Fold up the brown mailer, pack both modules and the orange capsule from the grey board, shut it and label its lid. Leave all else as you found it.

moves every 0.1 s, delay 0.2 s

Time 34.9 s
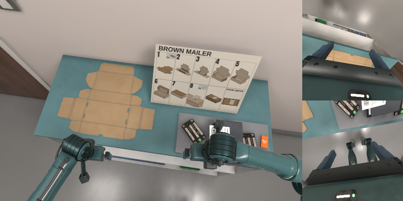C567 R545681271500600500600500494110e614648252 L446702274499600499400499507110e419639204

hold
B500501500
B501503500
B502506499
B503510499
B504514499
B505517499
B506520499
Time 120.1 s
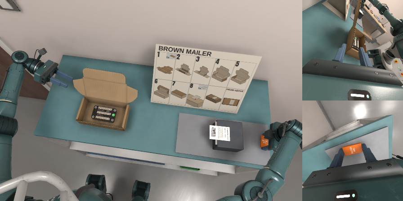C567 R628728297500600500473500404054e577665242 L409702353588534467484456411040e363680296

hold
R500492499501499500500
R500481499
R500460499500499500500
R497444501
R481448504
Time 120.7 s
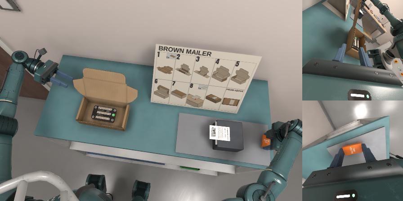C567 R628720296500600501475501403054e578662240 L409702353588534467484456411040e363680296

R462462506e507486473
R445476508500499500500
R435484510
R430492512499499501500
R428497513499499501500
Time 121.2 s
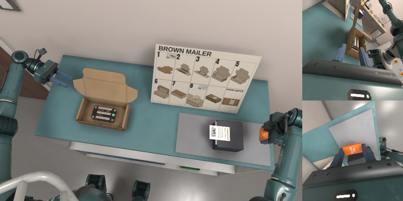C567 R608701299501600501475501403054e581656229 L409702353588534467484456411040e363680296

R429501512500498501500
R428501512
R428501513e497497513
R427502513499499501500e495494520
R427501513499498501500e493493525
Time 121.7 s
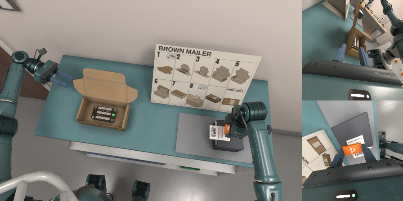C567 R572700305501600501477501403054e581656230 L409702353588534467484456411040e363680296

R428501512
R429500512500499501500
R429501512500499501500 L501500500
R429500512500499501500 L513500498501499500500
R429500513500498501500e474494544 L527500496502499500500
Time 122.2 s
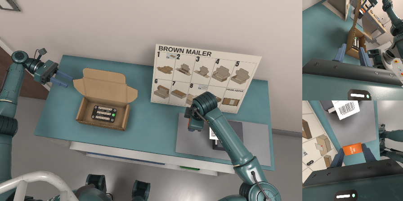C567 R535700311501600500480500402054e575653247 L409702353588534467484456411040e363680296

R430500513e469492544 L535499494503499499500
R430501512500499500500e464493544 L537499494503500499500
R430500512500499500500e460495542 L536500495503499499500
R429500512e454495541 L535499495503499499460
R430500512501499501500e450495537 L522500496
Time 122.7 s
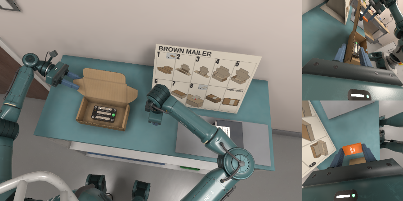C567 R498700316501600500482500402054e557650270 L426701351589535470485461409040e362686294

R430501512501498501500
R431505512 L500500500
R433511512500499500500
R439515511500499500500
R448517510
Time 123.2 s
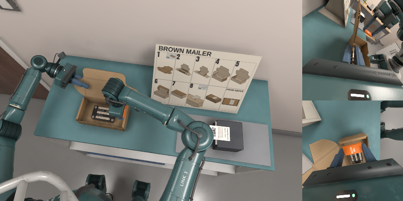C567 R459703322501600500484500401054e528649286 L432701350589534471485462409003e362687294

R463514508 L500501501
R477510505
R489504503 L500501501
hold
hold
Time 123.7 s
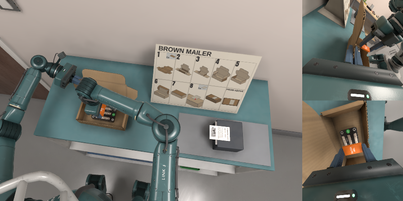C567 R444708324500600500484500401054e511652290 L432701350589534471485462409003e363687294

hold
hold
R501518504
R502534507
R501535505
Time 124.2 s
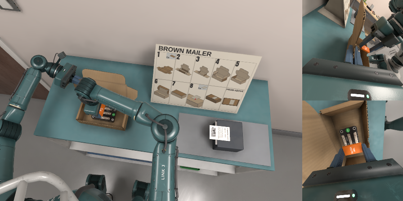C567 R444710325500600500484500401054e511654290 L432701350589534471485462409003e363687294

R500524502
R500514500
R500509500500500500514
R500503501500500500509
hold
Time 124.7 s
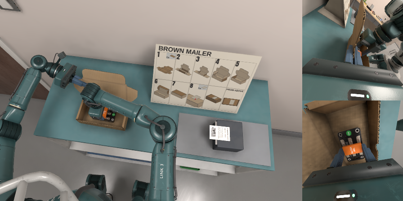C567 R444722326500600500484500401062e511660290 L432701350589534471485462409003e363687294

R500500500
hold
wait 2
R500474500500501500500
R504451499500501502475
R521455496503501512500
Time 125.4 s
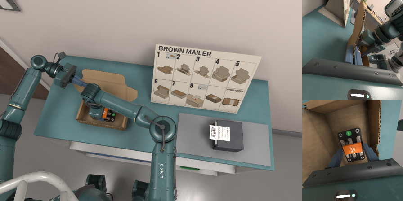C567 R445722326500600500484500401063e511658290 L432701350589534471485462409003e363687294

R542477491505500522500 L500501500502500500500
R555490488507500529500 L500500498506500499500
R556491488507499531500 L499499494512500498500
R555490492507499531500 L498499491517500497500
R554489499509499532500 L498499489521500497500
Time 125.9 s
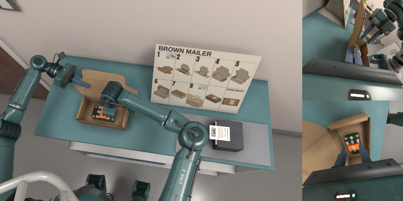C567 R461706323469595508483503401038e548660278 L432701349590535473485467407003e360688292

R550488516511497533500 L498500488522500497500
R544486534514496534500 L498501488522500497500
R533487549513497534500 L498502490519500497500
R519489553510498531500 L498502492515500498500
R494494539506498520500 L499502496509500499500
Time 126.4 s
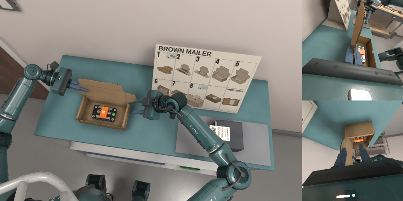C567 R487698331421558519484511402038e568677256 L431700343592537486484503401003e349694283

R473499519e483507518 L499502499
R472501497500500501500e496499505
R483503483
R492505477
R491504478500500500505
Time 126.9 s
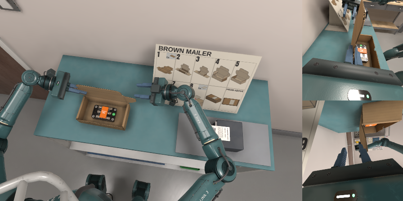C567 R481696341409537521483514402038e562683260 L430700342592537489484513402003e348694281

R487504482
R483504486
R479503492
R477503498499499500492
R475502503
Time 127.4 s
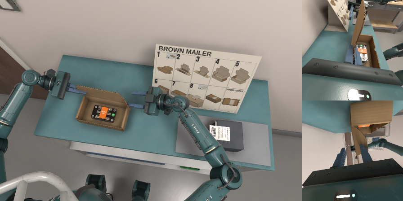C567 R475698333410537522482514403043e565683257 L430700341592536488482514403003e348694281

R477500507500500500481
R481499508
R487499508500500500474
R494500507
R497500504
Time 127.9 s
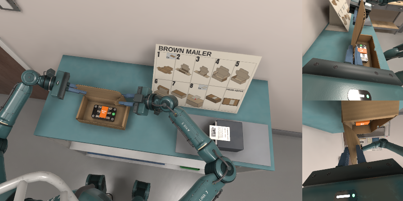C567 R465698334409537521483514402018e560684263 L430700342592537490484513402003e348694281

R499500502
hold
hold
R500500502 L498502500500499500518
L491502501500499500528
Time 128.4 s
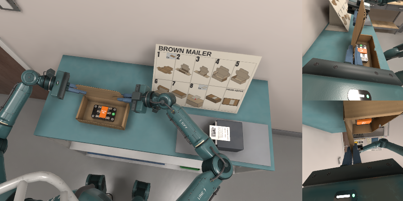C567 R464698335409537519485514402005e559684264 L430700342592537490484513402003e348694281

L473502505
R501500501 L456500508500500500525
L447499509e485488494
L449498512
L469494525
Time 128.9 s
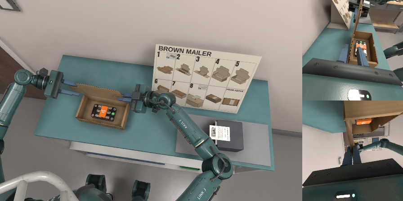C567 R464698336409537520484513402005e559684264 L414700344592537490484513402038e343692279

L496490535
L522492525
L534496506
L525501489
L509503480
